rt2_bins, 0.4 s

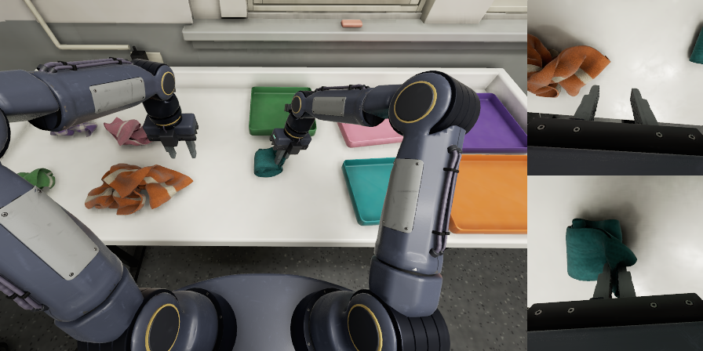R 536 -52 36, -8 28 -96, 26 -92 -29, 8. L 463 216 162, 0 -1 -100, 1 -100 1, 44. Base. Head 0 56. Camera 45 1 681, 56 0 -83, 0 -100 0

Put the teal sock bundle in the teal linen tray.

0 128 131 144 128 128 128 241 128 128 128 128 128 128 153 128 128 128 128 128
